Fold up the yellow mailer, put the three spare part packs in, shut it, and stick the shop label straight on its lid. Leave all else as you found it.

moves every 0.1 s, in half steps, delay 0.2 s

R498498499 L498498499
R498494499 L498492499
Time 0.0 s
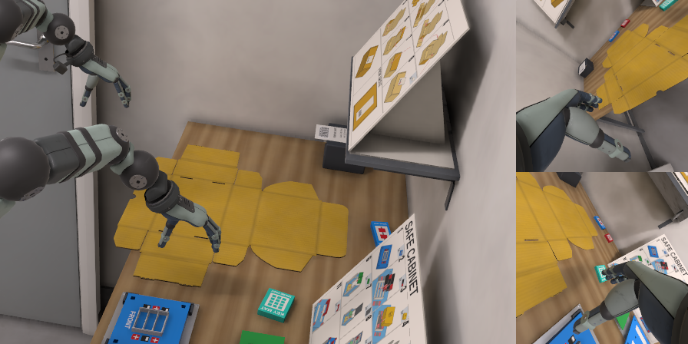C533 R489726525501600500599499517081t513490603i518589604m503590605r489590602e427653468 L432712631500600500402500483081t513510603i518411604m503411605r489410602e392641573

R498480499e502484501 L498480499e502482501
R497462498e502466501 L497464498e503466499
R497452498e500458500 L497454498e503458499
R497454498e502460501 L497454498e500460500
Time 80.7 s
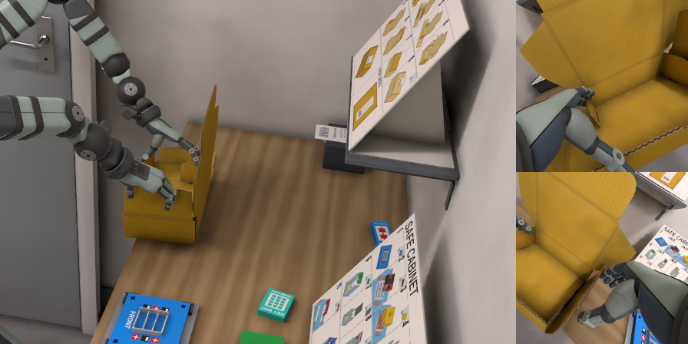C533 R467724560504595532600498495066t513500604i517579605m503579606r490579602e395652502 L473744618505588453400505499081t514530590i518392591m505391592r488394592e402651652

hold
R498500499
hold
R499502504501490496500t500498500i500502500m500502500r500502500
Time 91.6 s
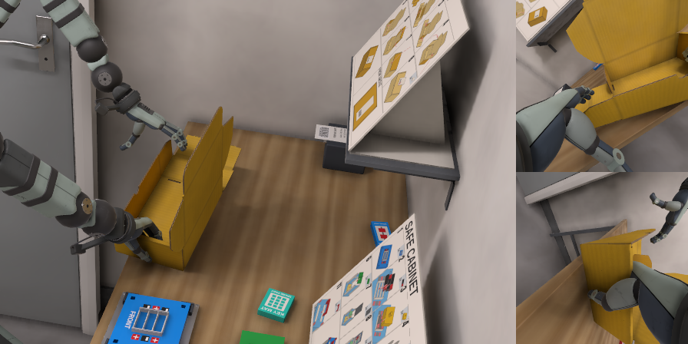C533 R469755545552585494515498599003t518533604i518549605m504547603r490544601e401664497 L462732613512597481401514505081t513531589i518390590m504389591r489389587e390633634

R482506443r500498499 L475492484522502495500
R483504446 L475492486519502496500
R490504465 L485494490512502496500
R495504485
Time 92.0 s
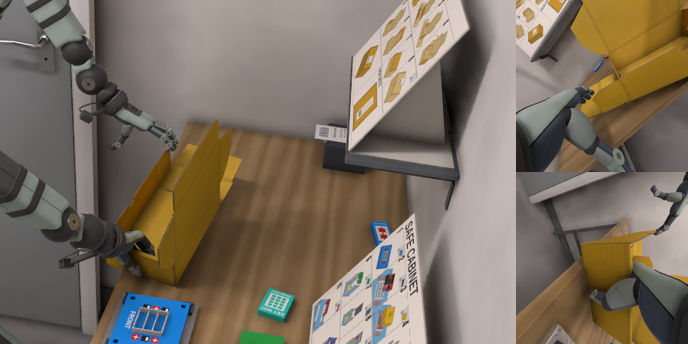C533 R466755534552585493516498599003t518533604i518549605m504547603r490544600e397662490 L457730609516599496402517510081t513531589i518390590m504389591r489389587e385629622

L499500502
L499500502
hold
hold
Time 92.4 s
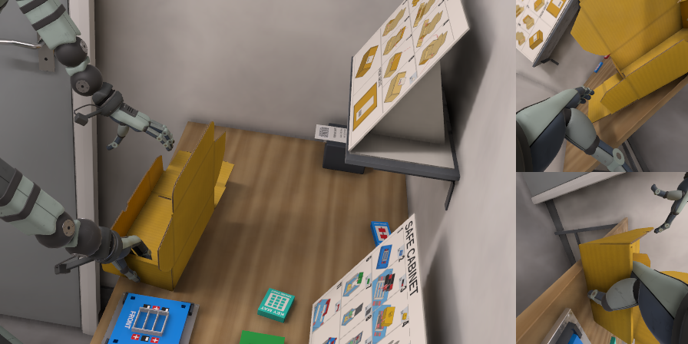C533 R466755532552585493516498599003t518532604i518549605m504547603r490544600e397662490 L456730609517598498402517511081t513531589i518390590m504389591r489389587e385628621

R497504498496496499500t496525487r500499500
R498504496490492501500
R498504496489490502500
R498504496489490502500
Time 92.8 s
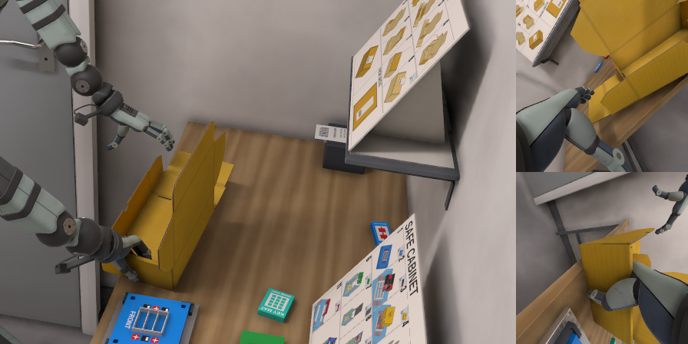C533 R466755532551585492514501599003t518533604i518549605m504547603r490543601e397661491 L456730609517598498402517511081t513531589i518390590m504389591r489389587e385628621

R497504498489490502500
R497502498488490504500
R496502495488488504500
R498502496489488502500
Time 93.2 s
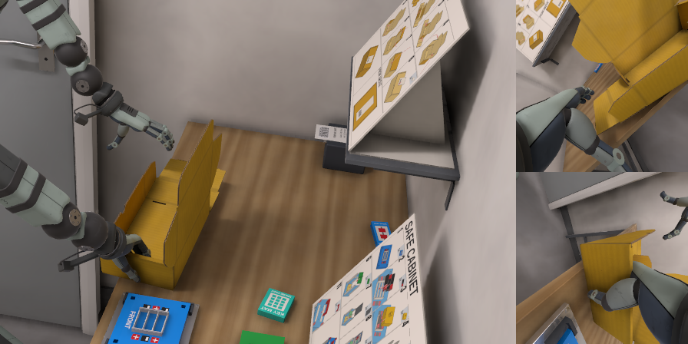C533 R465755532550586488506510599003t518533604i518549605m504547603r490543601e398660495 L456730609517598498402517511081t513531589i518390590m504389591r489389587e385628621

R497502498489488502500r501497499
R497500498489490502500
hold
R497500501498498499500
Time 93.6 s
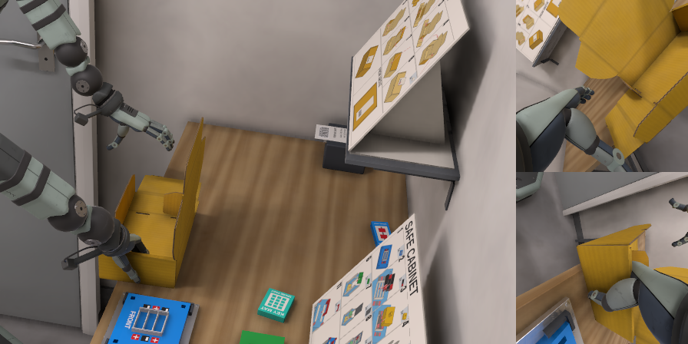C533 R465755531549586485498519598003t517532604i518548605m504547603r490544601e398658498 L456730609517598498402517511081t513531589i518390590m504389591r489389587e385628621

Rm500498499r500498499
hold
hold
Lt500499502i500502503m500501501
Lt501493507i500508508m500506505r500503503
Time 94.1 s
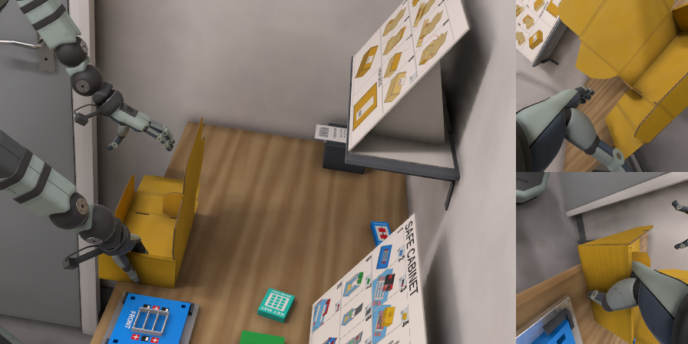C533 R465755531549586485497519598003t517532604i518548605m504547603r490543601e398658499 L456730609517598498402517511081t513531589i518390590m504389591r489389587e385628621

Lt500486512i500515512m500510509r500510509
Lt500482512i500518511m500517512r500513511
Lt501486508i500512507m500513509r500515510
Lt500491504i500509504m500512506r500510506
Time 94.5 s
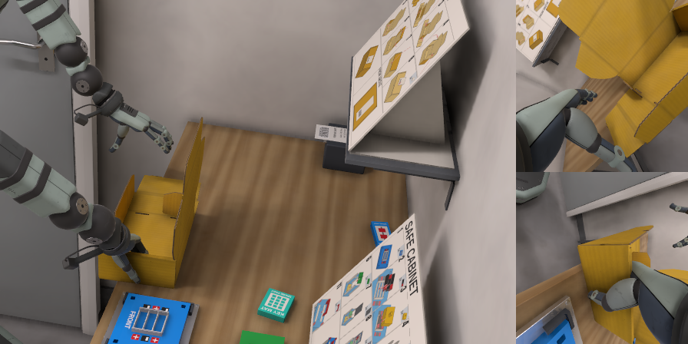C533 R465755531549586485497519598003t517532604i518548605m504547603r490543601e398658499 L456730609517598498402517511081t513520599i518402600m504398599r489396595e385628621

Li500504502r500509504
hold
Rt498519491i499485493m500499500
Rt499507498i499495498r500499500
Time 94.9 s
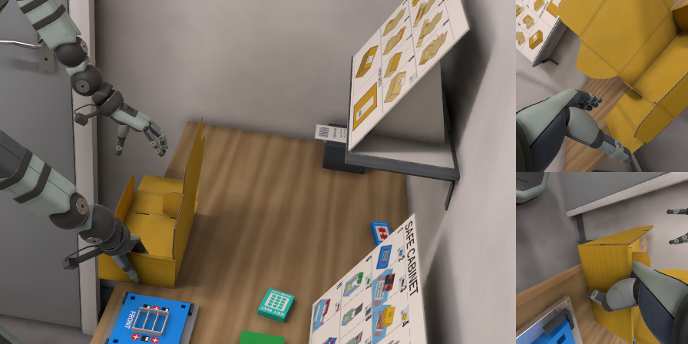C533 R465755531549586485497519598003t517532604i518548605m504547603r490543601e398658499 L456730609517598498402517511081t513511603i518411604m504410605r489409601e385628621

Rt500499500i499500500m500501500r500501500
Ri499501500
Ri500501500m500502500r500502500
Rt499500500i500501500m500502500r500502500
Rt499498500i500504500m500504500r500504500
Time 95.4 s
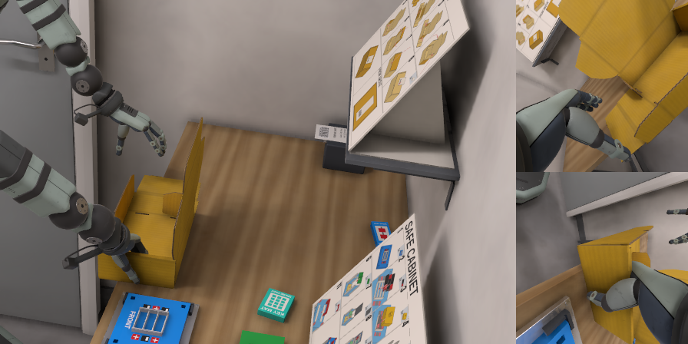C533 R465755531549586485497519598007t518530604i518550605m503548604r490545601e398658499 L456730609517598498402517511081t513510603i518411604m504410605r490410602e385628621

Rt497492500i500508500m500507501r500508500
Rt496487499i500514500m500511501r500513501
Rt496490500i500515500m500509501r500512501
Ri500514501r499509501
Ri500512501m500502501
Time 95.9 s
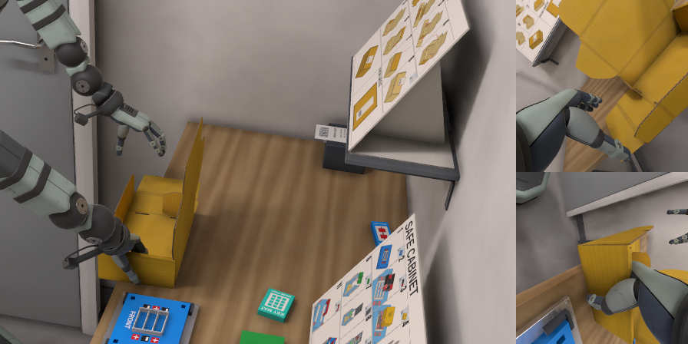C533 R465755531549586485497519598023t515521604i518556604m503557604r490555601e398658499 L456730609517598498402517511081t513510603i518411604m504410605r490410602e385628621

Rt499500500
Rr500501500
Ri501508501
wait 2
Ri501507502
R499500502 L500500500502500501500
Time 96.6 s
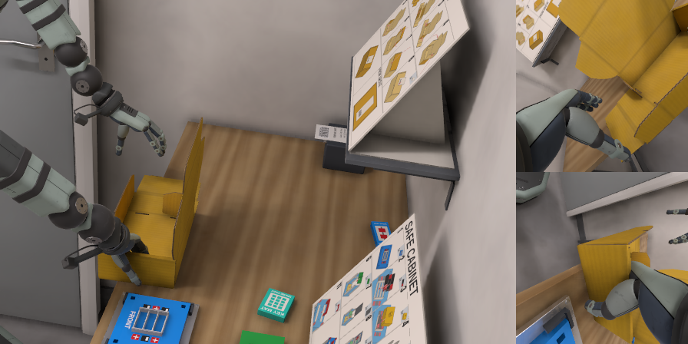C533 R465755531549586485497519598031t513518604i517563605m503560605r489561602e398658499 L456730609517598498402517511081t513510603i518411604m504410605r490410602e385628621

R497484501506504506500i502507502 L514502497507498504500
R496464499510508511500 L527504496513498509500
R497450498512510510500i500497500 L532504495518498509500
R494448498514510512500i499492499 L532504495518498509500
R493448500514510512500i499492499 L529504495518498509500
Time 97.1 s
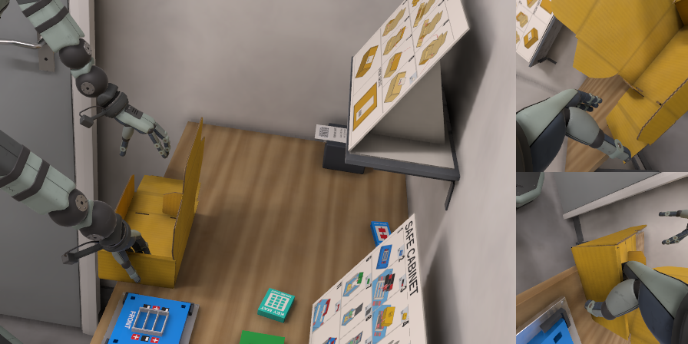C533 R465749531543590488501513599034t513518604i519569607m503560605r489561602e396655496 L461731609512599506401511510081t513510603i518411604m504410605r489410602e387630615

R494448498514510512500e483492475 L531504496516498508500
R494450498513510513500e483494475 L531506496516498508500
R496452499513510513500i500497500m500498500r500499500 L529506495516498508500
R502464508512518510500t500504501i500494500m500495500r500495500 L518502498511498505500
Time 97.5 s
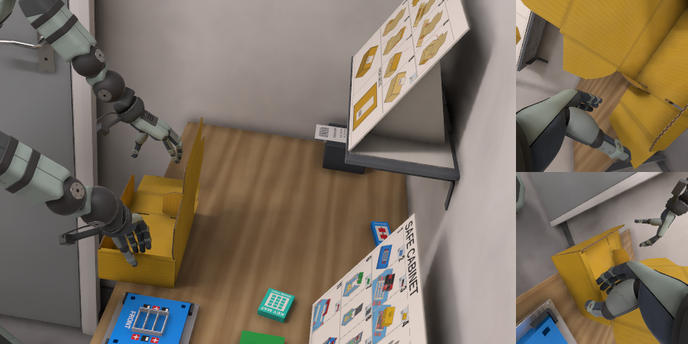C533 R463739531535594494507504600031t513518604i518561606m503560605r489561602e391652491 L467732608505598517401504510081t513510603i518411604m504410605r489410602e392635607

R506480516513526509500i500494500m500495500
R507490519513530509500t500504500i500494500m500494500r500495500
R508492520512530510500t500506500i500494500m500494500r500495500
R510494518512530510500t500506500i500494500m500494500r500495500
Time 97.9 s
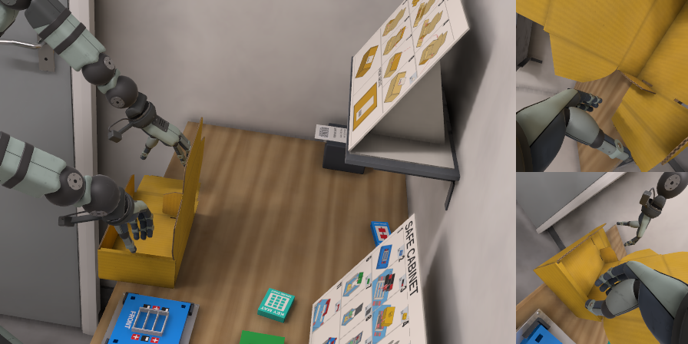C533 R464733533526596499522495597023t513521605i518556606m503556606r489557602e390652489 L471733608502597524400499509081t513510603i518411604m504410605r489410602e393636604

R510494518512530510500t500505500i500494500m500494500r500495500
R508496520512530510500t500506500i500493500m500494500r500495500
R508496520513530509500t500506500i500493500m500494500r500495500
R508496520513532509500t500506500i500493500m500494500r500495500
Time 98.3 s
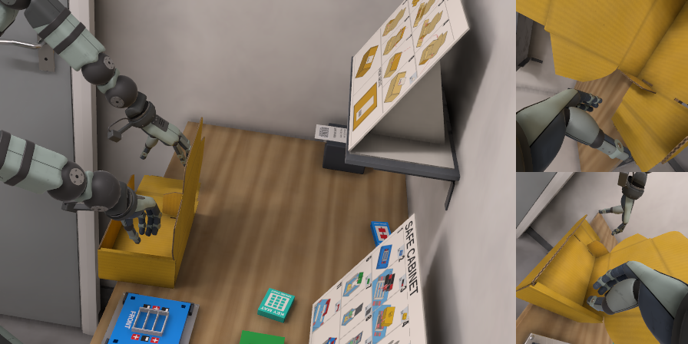C533 R466732538517598504547488587009t513527605i518548606m503548606r489551602e391653489 L471733608502597524400500509081t513510603i518411604m504410605r489410602e393636604

R510498518512532510500t500506499r500495500
R508498520512530510500t500506499r500495500
R510500518512530510500t500508497i499495498m500497498r500496500
R510500518512530508500t502517493i499489496m500495497
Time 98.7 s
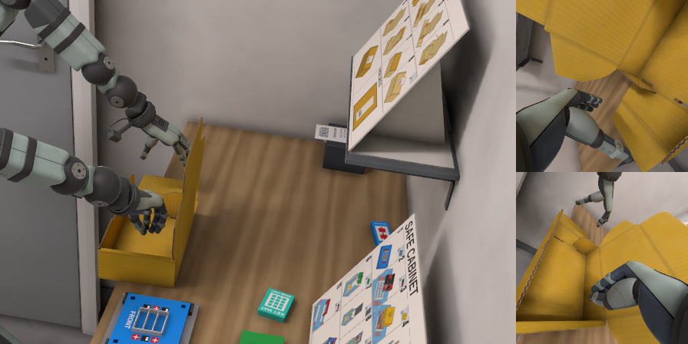C533 R468732542512599509565485574000t513533605i518542605m503543606r489546602e392653491 L471733608502597524400500509081t513510603i518411604m504410605r489410602e393636604

R508500517512530508500t502519491i498487495m500494497
R507500519512530510500t501510496i499493497m500498499
R508500520512530510500t501501500i497499499m501500500
R508500520513530509500m501500500
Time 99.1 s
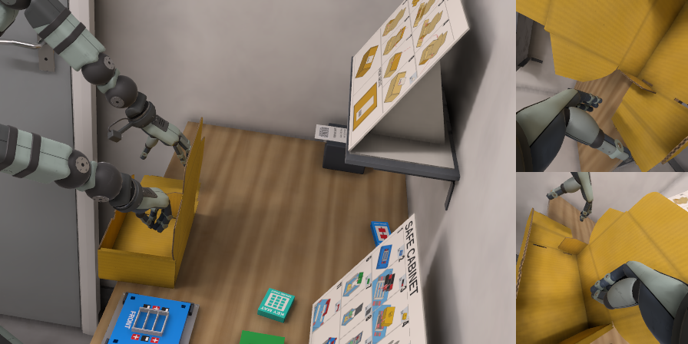C533 R470732546508598517582484556000t512539602i521538604m503540604r489542602e393654493 L471733608502597524400500509081t513510603i518411604m504410605r489410602e393636604

R508502517512528508500t501499501i499501501
R503500509506516506500t502500500i501501501
R501498503502506501500
Rt501500499i501500500
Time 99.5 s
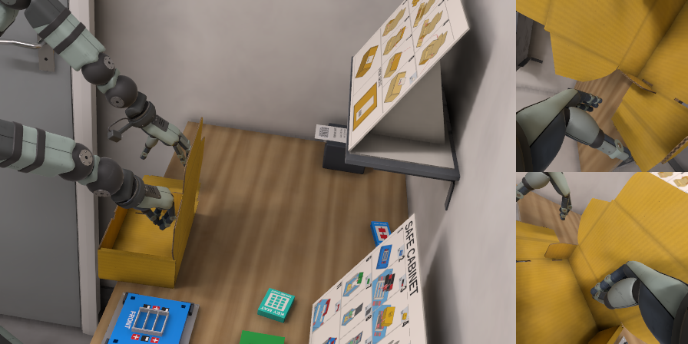C533 R472732550505597524592486536000t510537603i518540605m504542605r489542602e395655495 L471733608502597524400500509081t513510603i518411604m504410605r489410602e393636604

R497498501500500500500
hold
Rm499499500
hold
R497498501 L498498503
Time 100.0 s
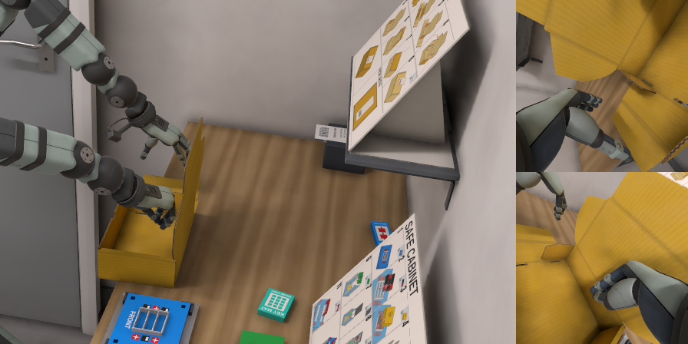C533 R473732550505597524593487535000t511537603i519540605m503542605r489542602e395655495 L471733608502597524400500509081t513510603i518411604m504410605r489410602e393636604

R496496502t500499500i500501501
L498498503
R497498501
hold
hold
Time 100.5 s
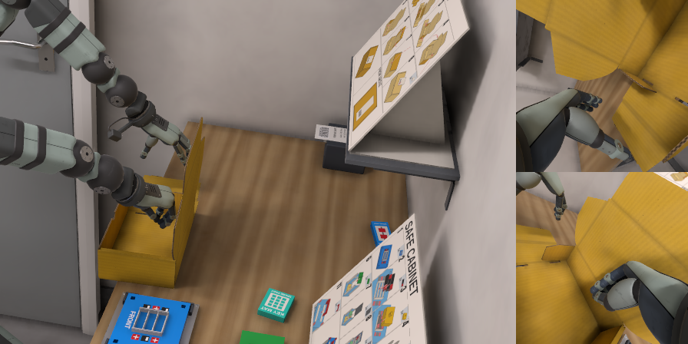C533 R472732550505597524593487535000t510537602i519541605m502542605r489542602e395655495 L471732608502597524400500509081t513510603i518411604m504410605r489410602e393636605

B496498500
B486494499
B474489499
Rm501499499 B470488499
B477491499
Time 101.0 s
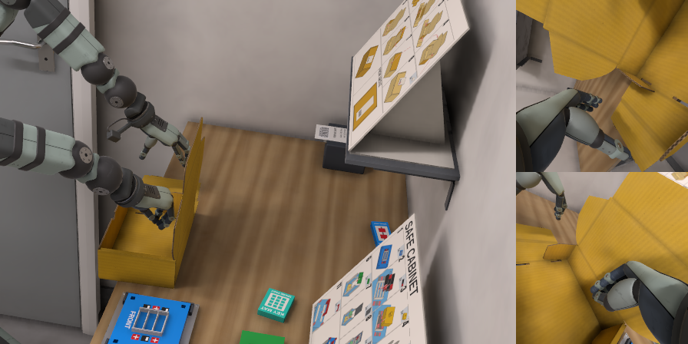C533 R469733549504597524593487535000t511536602i519541605m502542605r489542602e388654493 L468733607501597524400499509081t513510603i518411604m504410605r489410602e387636603

Rt501500500
hold
hold
hold
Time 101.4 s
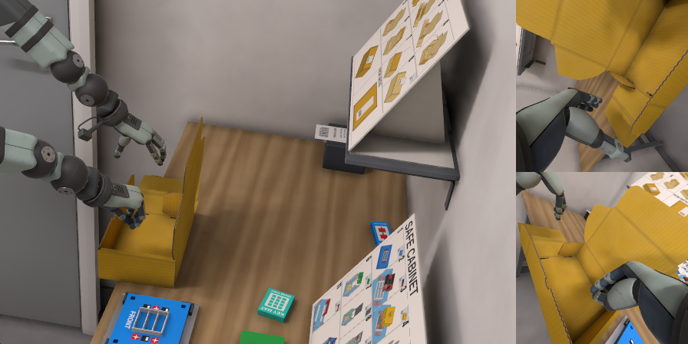C533 R458731546506597525593486534000t511536602i519541605m503542605r489542602e382655492 L457731604503597524400500510081t513510603i518411604m504410605r489410602e381637601

hold
hold
hold
hold
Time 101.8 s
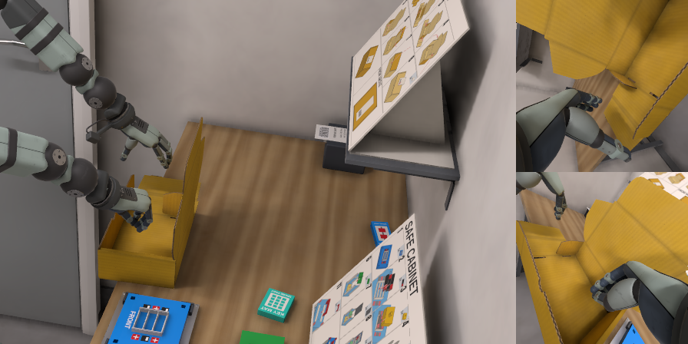C533 R460732547505597524593486534000t511536602i519541605m503542605r489542602e382654492 L459732605502597524400500509081t513510603i518411604m504410605r489410602e381636601

hold
hold
R518528502 L497504501
R541560503 L500510500
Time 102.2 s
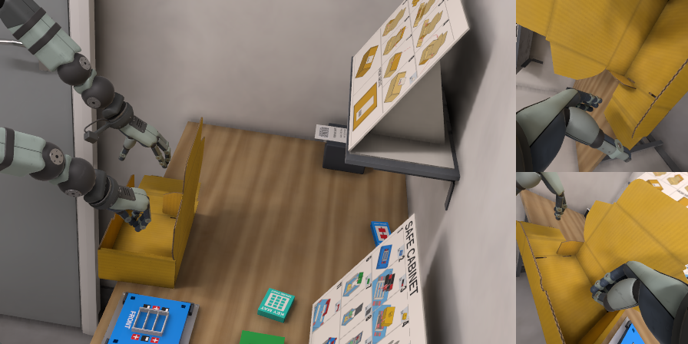C533 R460732547505597524593487534000t511536602i519541605m503542605r489542602e382655492 L459733605502597524400499509081t513510603i518411604m504410605r489410602e381636601

R553576503 L507516500
R548572503 L509516501
R527554503 L503520499501502498500
R506538502 L497526498
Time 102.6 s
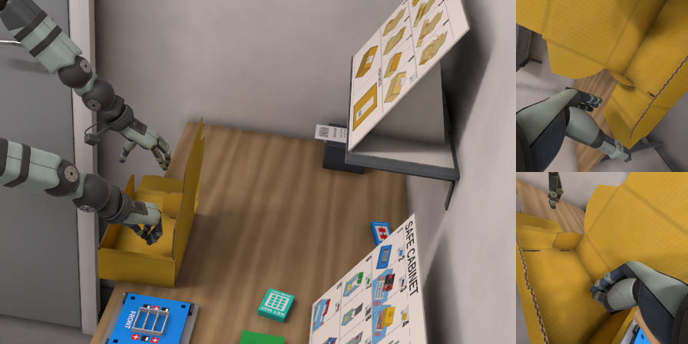C533 R469745547504597524593487535000t511536602i519541605m503542605r489542602e391668497 L460735605502597524400500510081t513510603i518411604m504410605r489410602e384638601

R496528499 L495530497
R496530499 L498532496
R498532499 L501534496
R500530500 L502534497
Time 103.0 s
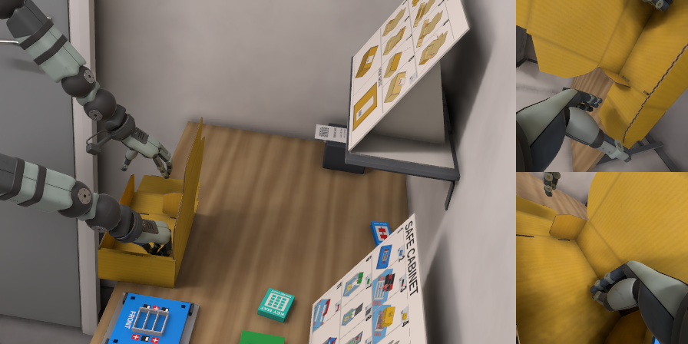C533 R472753547505597524593487534000t511536602i519541605m503542605r489542602e393674498 L460741604503597524401500510081t513510603i518411604m504410605r489410602e387642600

R496520499 L505528496
Rm499502502 L512524496
L523514491
L528504487
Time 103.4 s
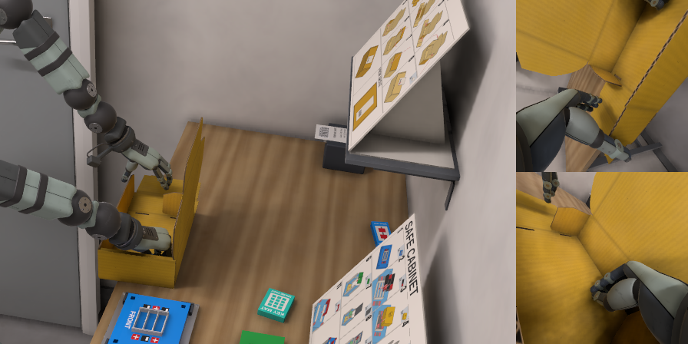C533 R472756548507597524593485534000t511536603i519541605m504540604r490541601e394676499 L461748603503597524401500510081t513511603i518411604m504410605r489410602e392647599

L528500483
L528500480
L524500475
L519498472
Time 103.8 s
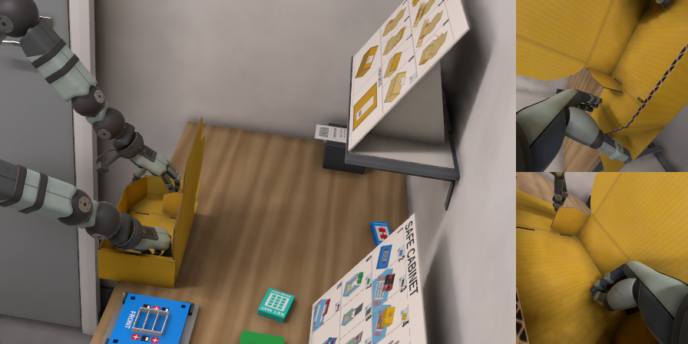C533 R472756548507597524593485534000t511536603i519541605m503540603r490540601e394676499 L467749601503597524401500510081t512511603i518411604m504410605r489410602e394650598

Rt500500499 L517500470
L514500471t501498501
L509498468494498501500
Ri500499500 L505498463487498501500t502498501
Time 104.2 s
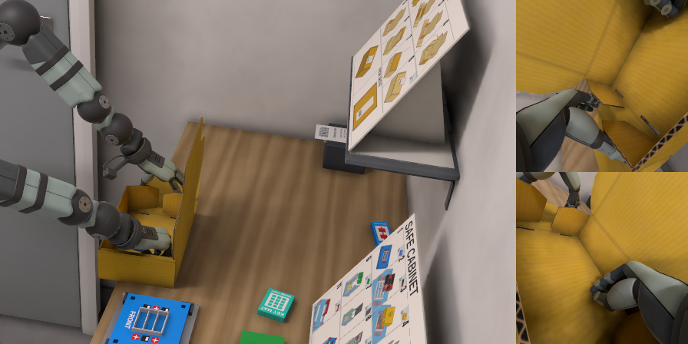C533 R472756548507597524593485534000t511536602i519541605m503540603r490540601e394676499 L471749595503597524401500511081t512511603i518411604m504410605r489410602e395653595

L502498461486500500500
L500500460487500501500
L495500463489500502500
L489500469490500501500t501501500i501498500
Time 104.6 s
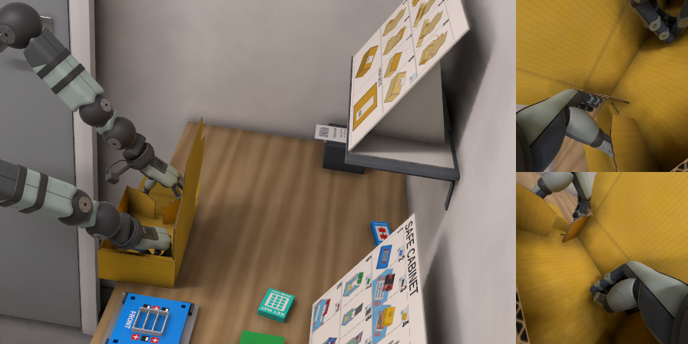C533 R472756548507597524593485534000t512535602i519541605m503539603r490540601e394676499 L472749587502599516400500510081t513509604i517412604m504410605r489410602e396654595

Rm499503502 L486498470490500501500
L485500471492500502500
Ri499499499 L483500479i500499500
L480500487t501502500m500499500
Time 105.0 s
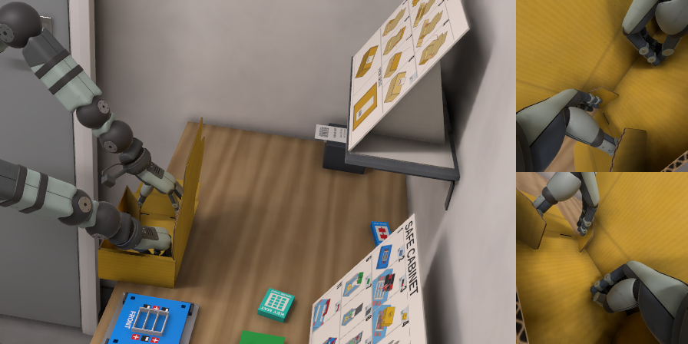C533 R472756548507597524593485534000t512535602i519541605m503539603r490540601e394676499 L470749579501600508400500510081t513509604i518412605m503411605r489410602e395653595

Ri499499499 L478500490
L477500492t501503499e494494501
Ri500498500 L484500495e499496504
R494518498501500503500m500503502 L497500501e504502505
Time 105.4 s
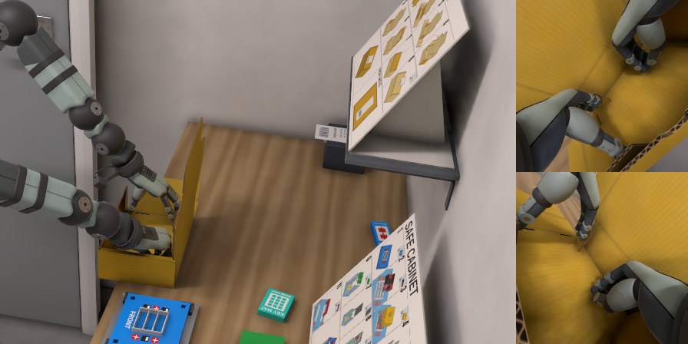C533 R472756548507597524593485535000t511535602i518541605m503539603r490540601e394676499 L466749576501600507400500510081t512509604i518411604m503410605r489410602e393651594

L515500517503500499500t502506498i500499500e513508513
Ri499498499 L531500532508500498500e518514519
L540500541510500499500e519518515
Rt500501500 L536500543510500499500
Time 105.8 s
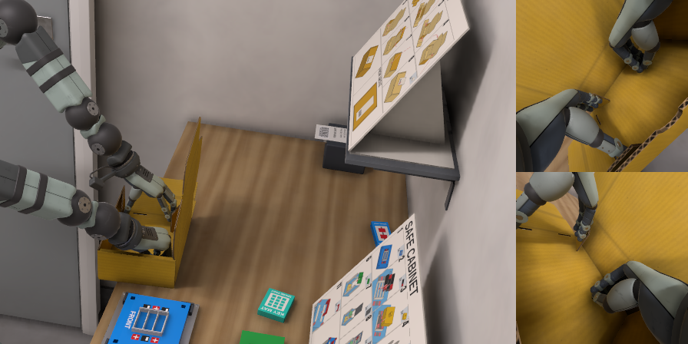C533 R472756548507597524593485535000t512535602i519541605m503539603r490540600e394676499 L467749578501600509400500510081t514511603i518411604m503410605r489410602e395652597

L519492544511500498500t499501500i500498499
L502488544513500499500t499499501
L495484544513500499500t499498501i501496499
L491488542513500499500t499498501i500497499
